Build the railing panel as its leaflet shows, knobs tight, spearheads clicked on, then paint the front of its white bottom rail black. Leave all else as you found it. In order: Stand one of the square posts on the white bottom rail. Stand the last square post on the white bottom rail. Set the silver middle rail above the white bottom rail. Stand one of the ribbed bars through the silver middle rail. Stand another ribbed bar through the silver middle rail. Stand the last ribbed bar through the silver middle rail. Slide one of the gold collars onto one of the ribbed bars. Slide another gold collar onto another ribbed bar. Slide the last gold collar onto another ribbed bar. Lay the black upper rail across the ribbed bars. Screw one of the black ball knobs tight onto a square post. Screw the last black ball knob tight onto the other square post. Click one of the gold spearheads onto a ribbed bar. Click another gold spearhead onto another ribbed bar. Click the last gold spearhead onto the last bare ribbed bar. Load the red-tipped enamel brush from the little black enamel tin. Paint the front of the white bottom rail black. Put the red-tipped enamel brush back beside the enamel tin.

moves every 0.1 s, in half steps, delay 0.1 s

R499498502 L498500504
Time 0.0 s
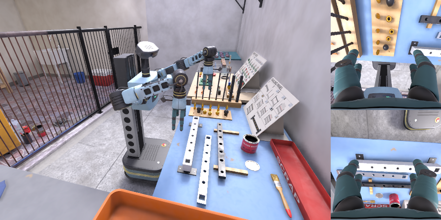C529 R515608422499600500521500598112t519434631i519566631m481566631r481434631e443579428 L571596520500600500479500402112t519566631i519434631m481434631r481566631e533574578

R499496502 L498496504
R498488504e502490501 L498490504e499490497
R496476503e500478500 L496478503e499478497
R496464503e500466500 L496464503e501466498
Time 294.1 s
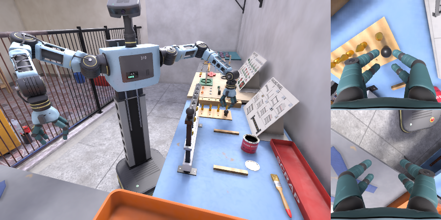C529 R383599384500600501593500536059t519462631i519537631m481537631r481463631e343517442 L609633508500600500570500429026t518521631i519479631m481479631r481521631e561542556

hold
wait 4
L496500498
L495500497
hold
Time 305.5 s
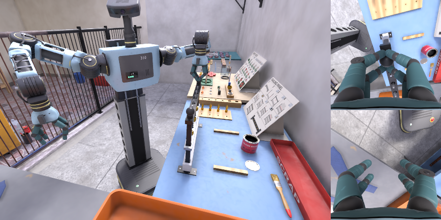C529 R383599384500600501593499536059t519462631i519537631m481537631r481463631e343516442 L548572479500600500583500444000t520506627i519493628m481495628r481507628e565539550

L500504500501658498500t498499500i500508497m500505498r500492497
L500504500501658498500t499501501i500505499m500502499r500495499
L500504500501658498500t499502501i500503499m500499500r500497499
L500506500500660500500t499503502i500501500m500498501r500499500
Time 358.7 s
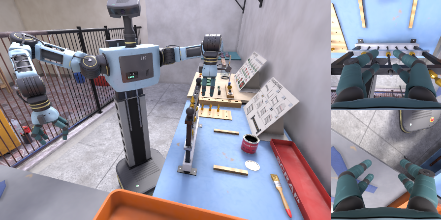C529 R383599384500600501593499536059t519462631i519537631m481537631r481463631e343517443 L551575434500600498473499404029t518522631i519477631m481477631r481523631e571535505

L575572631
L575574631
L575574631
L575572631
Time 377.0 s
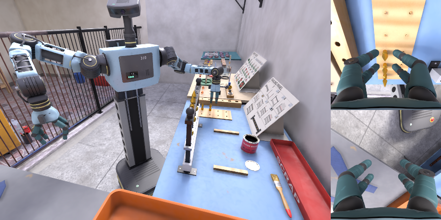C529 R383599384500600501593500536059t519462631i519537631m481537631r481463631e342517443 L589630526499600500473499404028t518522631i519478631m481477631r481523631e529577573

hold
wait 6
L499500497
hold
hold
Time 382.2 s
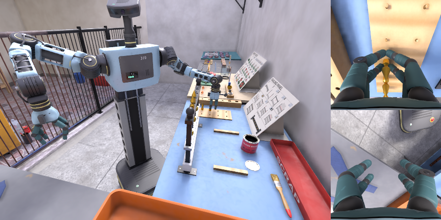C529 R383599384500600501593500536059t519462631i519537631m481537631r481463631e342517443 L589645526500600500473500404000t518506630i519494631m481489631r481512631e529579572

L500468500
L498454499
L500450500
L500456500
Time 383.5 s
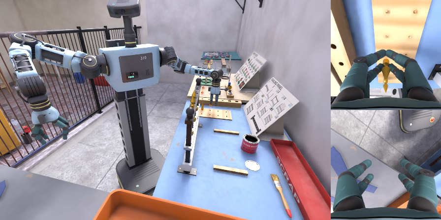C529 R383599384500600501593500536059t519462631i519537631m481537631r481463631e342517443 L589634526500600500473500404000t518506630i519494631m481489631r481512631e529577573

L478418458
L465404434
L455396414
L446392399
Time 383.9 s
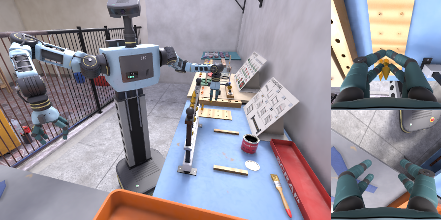C529 R383599384500600501593500536059t519462631i519537631m481537631r481463631e342517443 L585622519500600500473500404000t518506630i519494631m481489631r481512631e531576573

L445392394
L443390393e590456461
L441392392e598440454
L441392392e603426443
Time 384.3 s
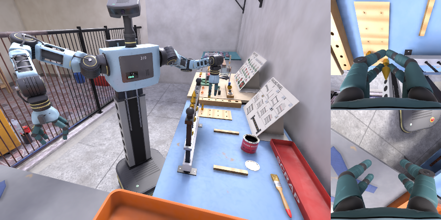C529 R383599384500600501593500536059t519462631i519537631m481537631r481463631e342517443 L577605503501600500473500404000t518506630i519494631m481489631r481512631e541573569

L440394389e603410432
L437398386
L434404382
L432412379
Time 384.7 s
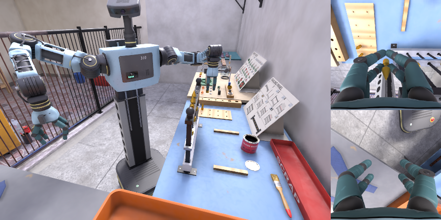C529 R383599384500600501593500536059t519462631i519537631m481537631r481463631e342517442 L569590488501600500473501404000t518506630i519494631m481489631r481512631e557560559

L432420374
L429430371
L425440364
L424446362e498364361
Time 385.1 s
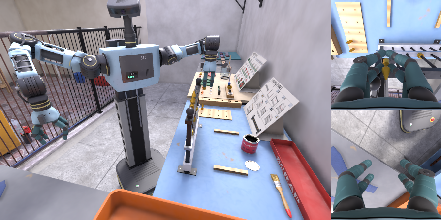C529 R383599384500600501593500536059t519462631i519537631m481537631r481463631e342517442 L558576466501600501473502404000t518506630i519494631m481489631r481512631e568536543

L424450362e484386357
L425452364e473410361
L429456375
L440466394
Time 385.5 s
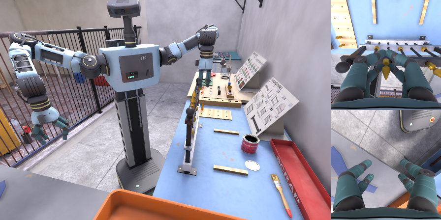C529 R383599384500600501593500536059t519462631i519537631m481537631r481463631e342517443 L547569445501600502473502404000t518506630i519494631m481489631r481512631e567516521

L452478415
L467498444
L482514467
L492516485
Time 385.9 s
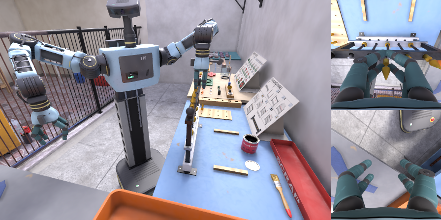C529 R383600384500600501593500536059t519462631i519537631m481537631r481463631e342517443 L540566432500600501473501404000t518506630i519494631m481489631r481512631e562508505

hold
L500504500
hold
hold
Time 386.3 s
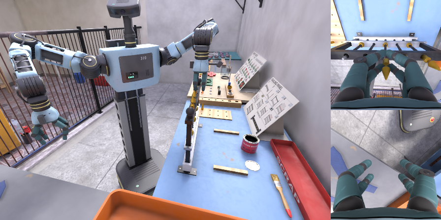C529 R383599384500600501593500536059t519462631i519537631m481537631r481463631e342517443 L539568430500600500473500404000t518506630i519494631m481489631r481512631e561508503

hold
hold
hold
L502498505
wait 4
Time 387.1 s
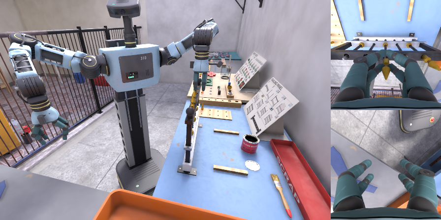C529 R383599384500600501593499536059t519462631i519537631m481537631r481463631e342517443 L539568431500600500473500404000t518506630i519494631m481489631r481512631e561509504

L502508505501500503500t500495498i500507496m500510496r500490496
L504516506t500491496i500513493m500516493r500484493
L504526506500500504500t500488494i500518490m500521490r500480490
L502532505
L500534504
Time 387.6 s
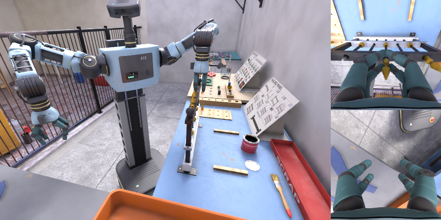C529 R383599384500600501593499536059t519462631i519537631m481537631r481463631e342517443 L540570431499600501473500404000t518505630i519494630m481490631r481512631e562509504

L500532504
L501524503e507514495
hold
hold
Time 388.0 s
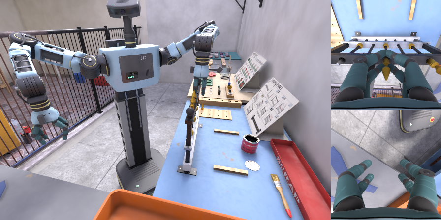C529 R383599384500600501593499536059t519462631i519537631m481537631r481463631e342517443 L539574431498600500473500404000t518505630i519494630m481490631r481511631e563511504

hold
L501512503
L501512503
L501512503501500498500i500517491m500519491r500481491
Lt500496497i500509494m500512494r500487494
Lt500508500i500495499m500498499r500500499
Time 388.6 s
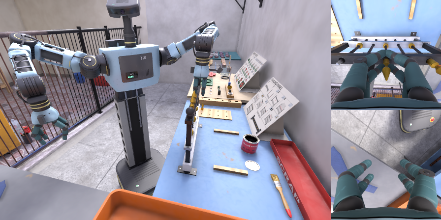C529 R383600384500600501593499536059t519462631i519537631m481537631r481463631e342517442 L539574431497600500473500404000t518505630i519494630m481491630r481512630e563512504

Lt500516501i500484501m500488501r500510501
Lt500515501i500483502m500487501r500511501
Lt500510501m500487501r500512501
Lr500507501
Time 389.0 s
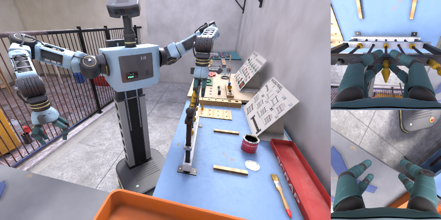C529 R383600384500600501593499536059t519462631i519537631m481537631r481463631e342517443 L539575431498600501473500404019t518518631i519483631m481482631r481518631e563512503

Li500498500m500498500r500502500
Lm500501500r500499500
Le489482499
Le478464500
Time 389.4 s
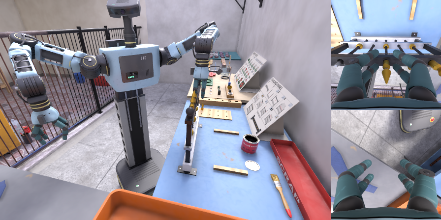C529 R383599384500600501593499536059t519462631i519537631m481537631r481463631e342517443 L539575431498600501473500404028t518522631i519478631m481476631r481524631e563512503

Le467448500
L501492503e467450500
L501474503e477466502
L501452503
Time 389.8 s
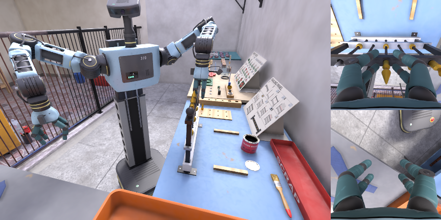C529 R383599384500600501593500536059t519462631i519537631m481537631r481463631e342517443 L539575431498600501473500404028t518522631i519478631m481477631r481523631e559506504

L501426503
L503412508
L506412520
L511428541
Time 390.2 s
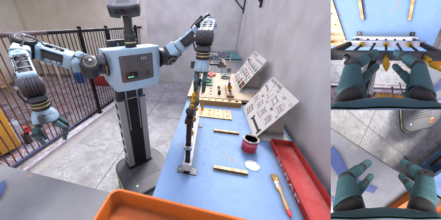C529 R383599384500600501593500536059t519462631i519537631m481537631r481463631e342517443 L540566431498600501473500404028t518522631i519478631m481477631r481523631e557502505

L519454571
L531476601e528526595
L543492633e535552626
L549498657e539582645
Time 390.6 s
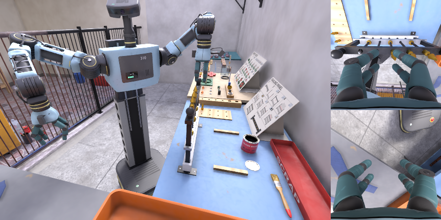C529 R383600384500600501593499536059t519462631i519537631m481537631r481463631e342517443 L542557439498600500473500404028t518522631i519478631m481477631r481523631e558501515

L552502674e536616652
L547504662503500499500e530632632
L533506620
L521506577
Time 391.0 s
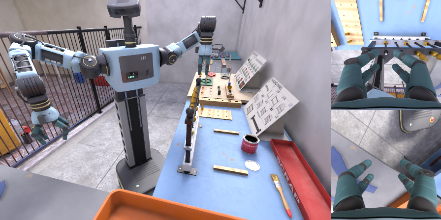C529 R383599384500600501593499536059t519462631i519537631m481537631r481463631e342517443 L550556464498600499474498404028t518522631i519478631m481477631r481523631e564517538

L512504545
L509502533
L508502530
L508502530
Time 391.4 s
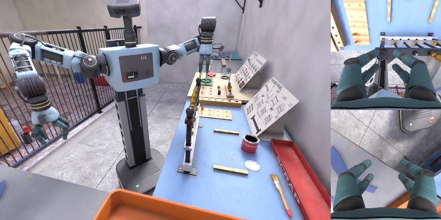C529 R383599384500600501593499536059t519462631i519537631m481537631r481463631e342517443 L553557474498600500474499404028t518522631i519478631m481477631r481523631e565528545

L508500530
L508500530
L509500531e497528516
L508500530e496526518
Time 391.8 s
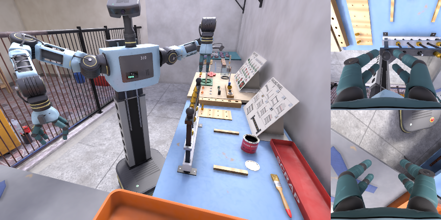C529 R383599384500600501593500536059t519462631i519537631m481537631r481463631e342517442 L554557479498600500474500404028t518522631i519478631m481477631r481523631e566534547

L507498528501500498500e492512521
L505498527e489502523
L510500536e472482544
L521504568e421440595
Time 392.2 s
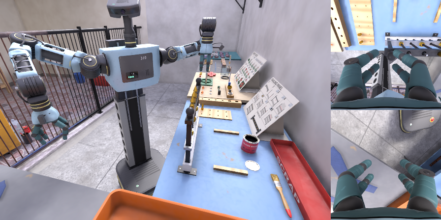C529 R383599384500600501593500536059t519462631i519537631m481537631r481463631e342517443 L556557483499600500473500404028t518522631i519478631m481477631r481523631e565537550

L530508603e365412635
L540526634e325414643
L544548650e319448624
L545582641e346492595
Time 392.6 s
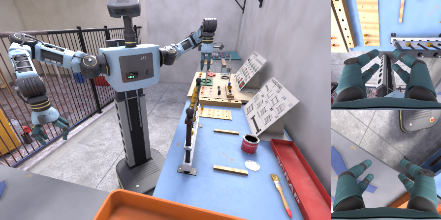C529 R383599384500600501593499536059t519462631i519537631m481537631r481463631e342517443 L560559495499600501473501404028t518522631i519478631m481477631r481523631e549526567

L541616622e379518568
L538644596501500498500e411522546
L533662575e443516526
L529672560e472510513
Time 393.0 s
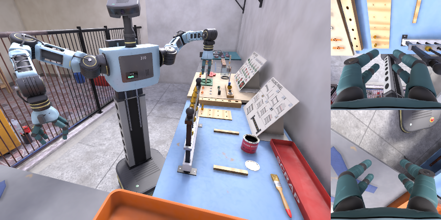C529 R383599384500600501593499536059t519462631i519537631m481537631r481463631e342517443 L566571513498600500474499403028t518522631i519478631m481477631r481523631e528526579

L525676554e493506505
L525676550e515496496
L523674549
L521660543
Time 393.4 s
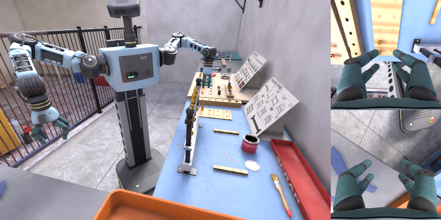C529 R383599384500600501593499536059t519462631i519537631m481537631r481463631e342517443 L571601524498600500474499403028t518522631i519478631m481477631r481523631e525527581

L516644536
L510616525
L507588514e539518488
L504556506
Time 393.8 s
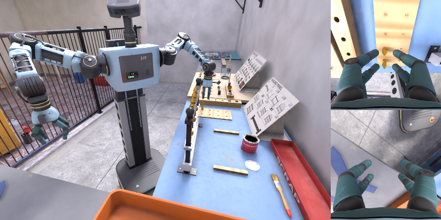C529 R383599384500600501593499536059t519462631i519537631m481537631r481463631e342517443 L574622529498600500474500403028t518522631i519478631m481477631r481523631e533528578

L501530503
L499514502499500497500
hold
hold
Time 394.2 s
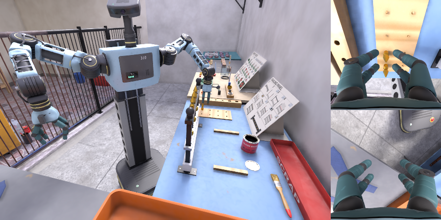C529 R383599384500600501593500536059t519462631i519537631m481537631r481463631e342517443 L574631530499600500474500404028t518522631i519478631m481477631r481523631e536530577

L500500500
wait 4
L499500497
hold
hold
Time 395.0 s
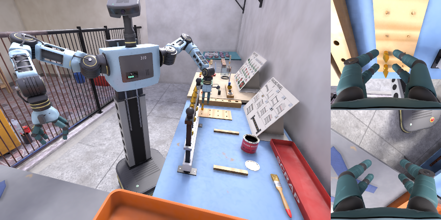C529 R383599384500600501593500536059t519462631i519537631m481537631r481463631e342517443 L574632530500600500474500404028t518522631i519478631m481477631r481523631e536530577

hold
L500502500
L500518500
L500536500
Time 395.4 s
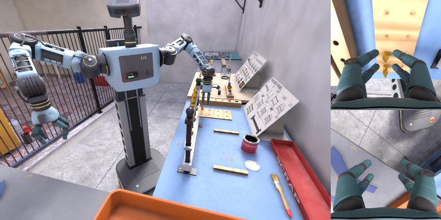C529 R383599384500600501593500536059t519462631i519537631m481537631r481463631e342517443 L574632530500600500474500404028t518522631i519478631m481477631r481523631e536530577

L500552500
L500558500
L499556502500502500500
L499550502
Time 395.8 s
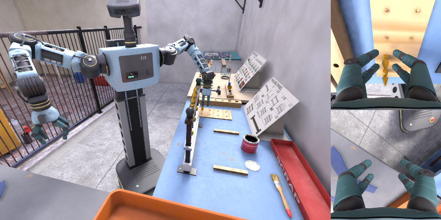C529 R383599384500600501593500536059t519462631i519537631m481537631r481463631e342517443 L574640530500600500474500404028t518522631i519478631m481477631r481523631e540532575

L499534502
hold
hold
hold
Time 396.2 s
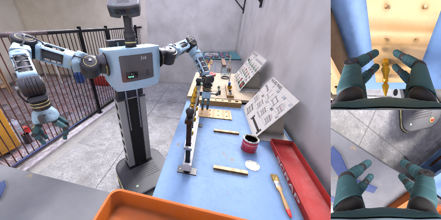C529 R383599384500600501593500536059t519462631i519537631m481537631r481463631e342517443 L574645530500600500473500404028t518522631i519478631m481477631r481523631e544534573

hold
L500500500t500495500i500505500m500505500r500495500
hold
Lt500495500i500505500
Lt500495500i500505500m500505500r500495500
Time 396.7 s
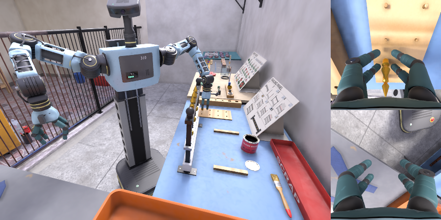C529 R383599384500600501593500536059t519462631i519537631m481537631r481463631e342517443 L574645530500600500473500404020t518518631i519481631m481481631r481519631e544534573

Lt500495500i500505500r500495500
Lt500495500i500505500m500504500
Lt500495500i500505500m500505500r500495500
Lt500495500i500505500r500495500
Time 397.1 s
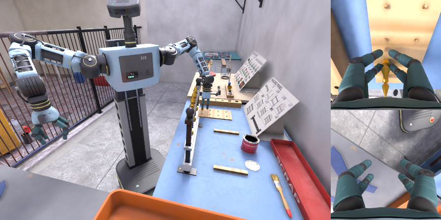C529 R383599384500600501593500536059t519462631i519537631m481537631r481463631e342517443 L574645530500600500473500404009t518512631i519487631m481485631r481514631e544534573

Lt500495500i500505500m500505500r500495500
Lt500495500i500505500m500499500r500501500
Lt500496500i500505500m500499500r500501500
Lt500499499i500502499m500504498r500496498
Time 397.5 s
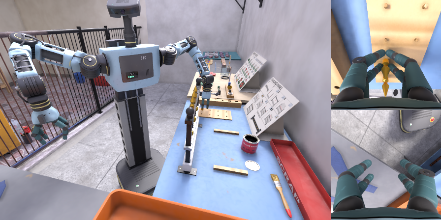C529 R383599384500600501593500536059t519462631i519537631m481537631r481463631e342517443 L574645530500600500473500404000t518507631i519492631m481486632r481513632e544534573

Lt500497498i500506497m500509497r500491497
hold
Lt500496498
hold
hold
Lt500497499
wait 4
Lm500508497r500492497
hold
hold
hold
L498498499
L498490499e490502506
L500476500
L500462500
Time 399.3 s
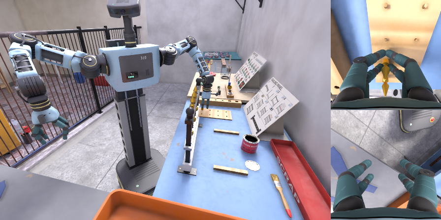C529 R383599384500600501593500536059t519462631i519537631m481537631r481463631e342517443 L574645530500600500473500404000t518506631i519493631m481488631r481511631e544534573

L500452500
L499452502
L498460499
L499474502
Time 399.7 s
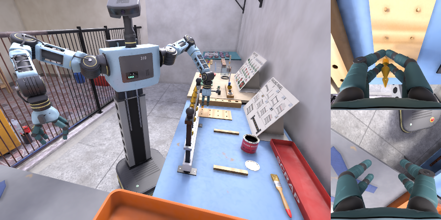C529 R383599384500600501593500536059t519462631i519537631m481537631r481463631e342517443 L574638530500600500473500404000t518506631i519493631m481488631r481511631e540532575

L500486500
hold
hold
hold
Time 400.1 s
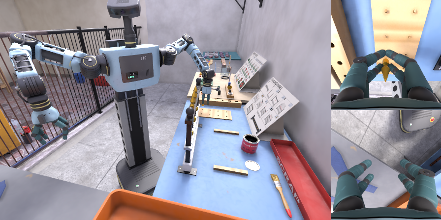C529 R383599384500600501593500536059t519462631i519537631m481537631r481463631e342517443 L574635530500600500473500404000t518506631i519493631m481488631r481511631e538531576

L500482500
L499460497e477492511
L498426490e464486516
L498398481e456482517
L498368468e458482513
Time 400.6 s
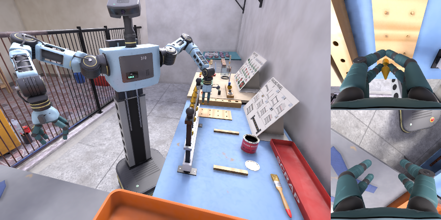C529 R383599384500600501593500536059t519462631i519537631m481537631r481463631e342517443 L574630529500600500473500404000t518506631i519493631m481488631r481511631e535530577

L497346454e464484511
L496330447e474490508
L496322443e493496501
L495320442e512498494
